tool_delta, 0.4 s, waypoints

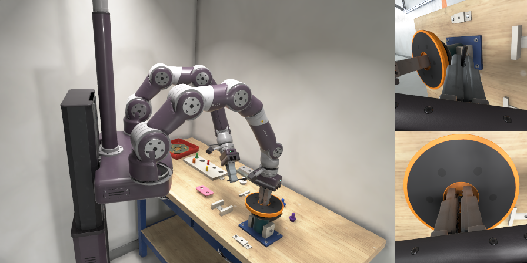R 286 639 962, 0 100 -1, -73 1 68, 8. L 177 612 1079, 20 71 -68, -20 71 68, 5. Base. Camera 787, 1 35 94, 100 -4 0

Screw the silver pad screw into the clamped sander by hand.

R498500500500500611492 L500500500500500500495 B500500500
